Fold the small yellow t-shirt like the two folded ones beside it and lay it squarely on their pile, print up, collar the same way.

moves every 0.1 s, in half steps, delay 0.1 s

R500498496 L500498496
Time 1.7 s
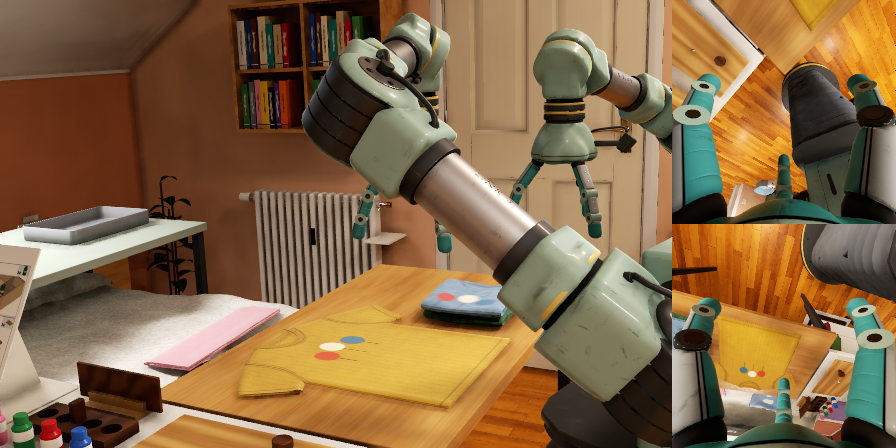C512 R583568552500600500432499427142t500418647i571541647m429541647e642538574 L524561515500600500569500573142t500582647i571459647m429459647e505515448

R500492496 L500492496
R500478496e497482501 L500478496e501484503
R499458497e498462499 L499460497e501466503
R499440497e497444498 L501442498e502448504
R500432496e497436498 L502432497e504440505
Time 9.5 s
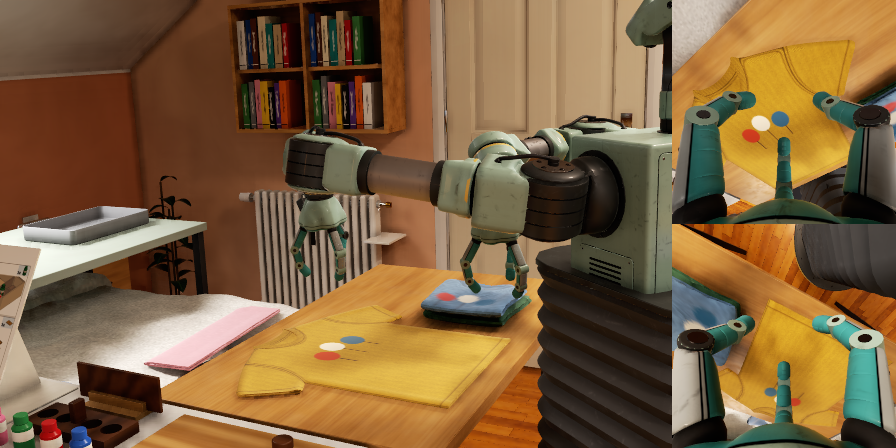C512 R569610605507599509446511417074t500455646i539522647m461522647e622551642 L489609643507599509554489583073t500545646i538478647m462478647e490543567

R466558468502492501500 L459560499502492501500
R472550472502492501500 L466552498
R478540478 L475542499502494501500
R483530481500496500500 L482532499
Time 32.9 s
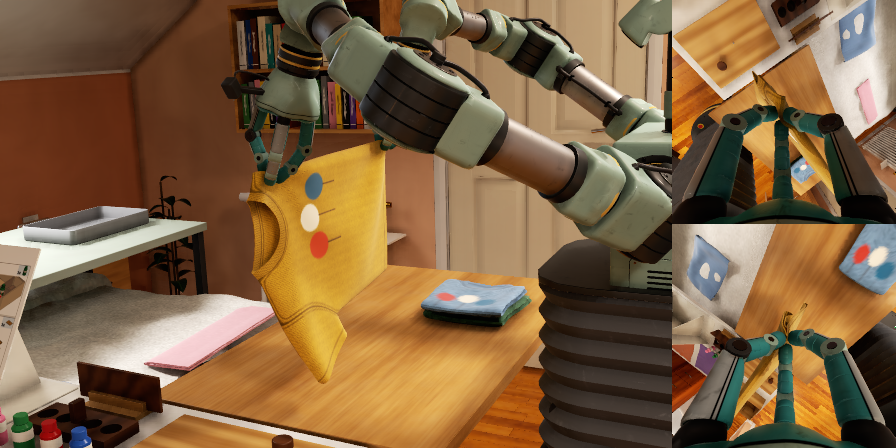C512 R519541619468593518581536455006t500493645i510508647m490508647e594504646 L473542536468593518419464545007t500507645i511491647m490491647e520514467

R462506573503500507500 L460504572503500507500
R460506572505500508500 L459506573505500508500
R458508571505500508500 L460506572505500508500
R459508569505500508500 L458506571505500508500
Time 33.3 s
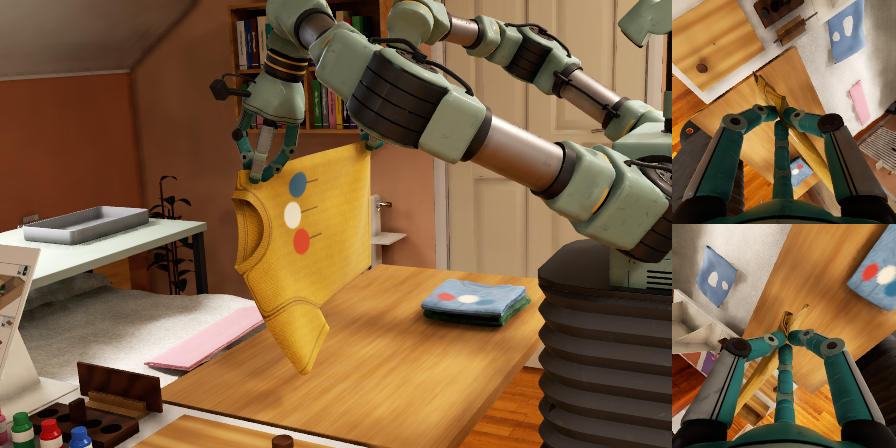C512 R512542630466592519580539455006t500493645i510508647m490508647e594507648 L466543548466592519420461545007t500507645i511491647m490491647e516514477

R459510569505500508500 L456506570504500509500
R457510568505500508500 L456510570
R456512567505500508500 L455514568504500509500
R456516567505500508500 L456516567
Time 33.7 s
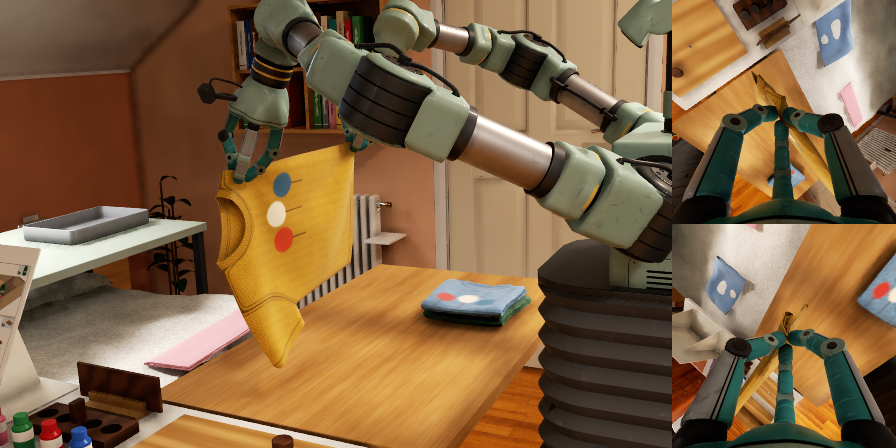C512 R505544640462590521579543456006t500493645i510508647m490508647e592510649 L459544559462590521421457544007t500507645i511491647m490491647e514515488

R455522564505500508500 L456520562505500508500
R457522561504500509500 L458522559505500508500
R462522552 L462522552505500508500
R470518543503500507500 L468518542503500507500
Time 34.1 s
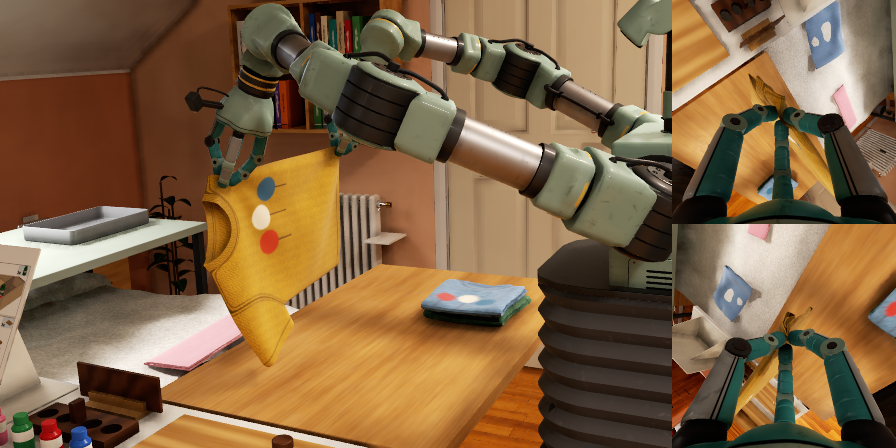C512 R497547651459588523577547457006t500493645i510508647m490508647e589514649 L451547569459588523423453543007t500507645i511491647m490491647e512518499

R480512530 L477512531501500505500
R486508520502500504500 L486508520
R495506509 L495506509
R501508503 L502508504
